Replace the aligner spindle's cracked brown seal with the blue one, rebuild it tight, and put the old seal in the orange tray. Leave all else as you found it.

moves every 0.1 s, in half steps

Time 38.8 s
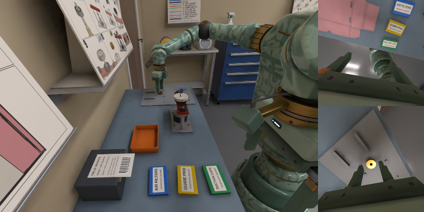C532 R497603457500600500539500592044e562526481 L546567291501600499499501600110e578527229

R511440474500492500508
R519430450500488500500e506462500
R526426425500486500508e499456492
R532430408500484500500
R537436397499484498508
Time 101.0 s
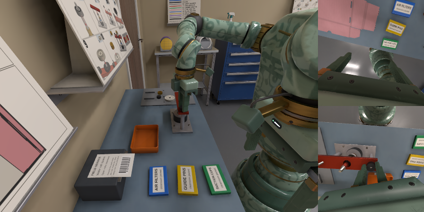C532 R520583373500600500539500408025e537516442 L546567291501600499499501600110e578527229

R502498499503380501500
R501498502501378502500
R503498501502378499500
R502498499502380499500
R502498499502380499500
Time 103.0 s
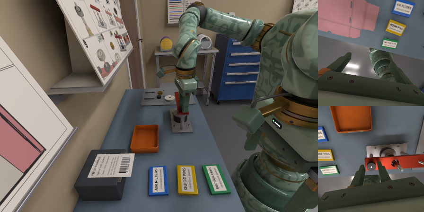C532 R520583373500600500485500599036e539506439 L546567291501600499499501600110e578527229

R501500502500510500500
R501500502500550500500
R501498502500594500500
R500498500500616500500
R500498500498620501500
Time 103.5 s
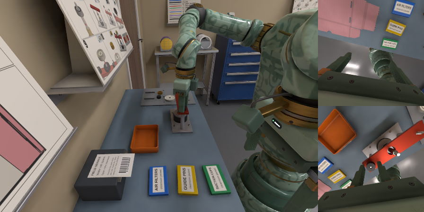C532 R520583373500600500551500586036e538507439 L546567291501600499499501600110e578527229

R500500500498620501500
R500500500498620501500
R500500500500622500500
R503500501500620500500
R503500501498620501500
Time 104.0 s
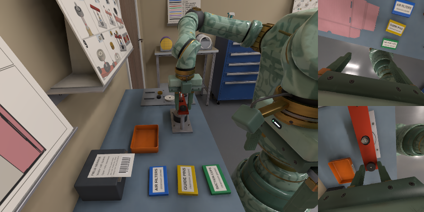C532 R520583373500600500600500491036e538511441 L546567291501600499499501600110e578527229

R502498499498620501500
R500498500500620500500
R500500500500620500500
R500500500501620502500
R502500499500620500500
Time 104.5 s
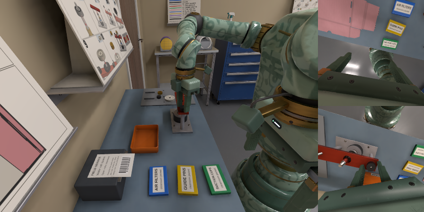C532 R520583373500600500536500407036e537515442 L546567291501600499499501600110e578527229

R503500501498620501500
R501498502498620501500
R501498502500620500500
R500500500500620500500
R502500499500620500500
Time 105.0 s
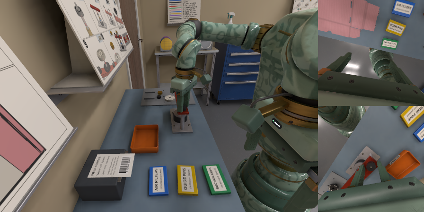C532 R520583373500600500432500427036e536520443 L546567291501600499499501600110e578527229

R502500499500620500500
R500500500500620500500
R500500500498620501500
R500500500498620501500
R502500499500612500484
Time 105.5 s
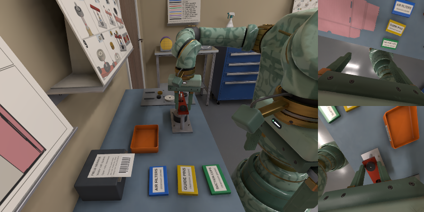C532 R520583373500600500404500529036e536527443 L546567291501600499499501600110e578527229

R502500499500572500500
R502498499
hold
R500498500500492500500
R500498500500450500493
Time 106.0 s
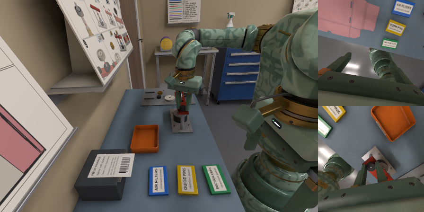C532 R520583373500600500410500543025e536529443 L546567291501600499499501600110e578527229

R500498500500404500504
R500498500502384499500
R500498500503380501500
R500498500501380502500
R500498500500380500500
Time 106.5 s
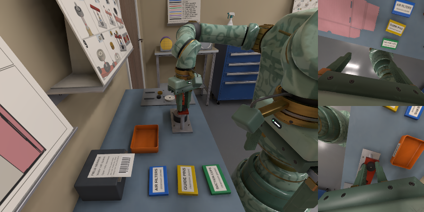C532 R520583373500600500419500441025e536523443 L546567291501600499499501600110e578527229

R501498502502380499500
R500498500501380502500
R502498499501380502500
R503498501503380501500
R503498501502380499500
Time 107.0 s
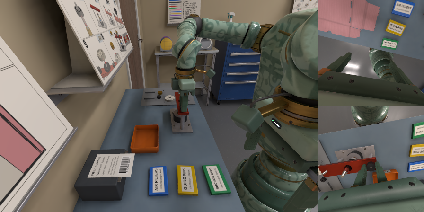C532 R520583373500600500517500402025e537517442 L546567291501600499499501600110e578527229

R503498501502380499500
R501498502503380501500
R501498502503380501500
R503498501503378501500
R503498501502378499500
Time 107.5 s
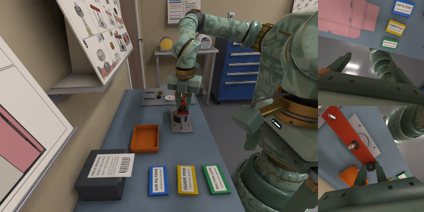C532 R520583373500600500596500473025e537512441 L546567291501600499499501600110e578527229

R503498501502380499500
R501498502503380501500
R501498502502380499500
R503498501502380499500
R503498501500380500500
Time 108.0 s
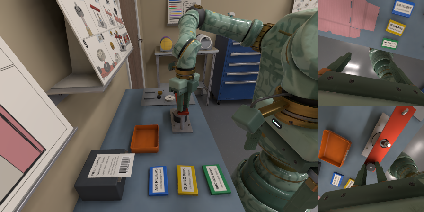C532 R520583373500600500567500575025e538508440 L546567291501600499499501600110e578527229

R503498501502380499500
R503498501502380499500
R503498501502388499500
R502498499502428499500
hold
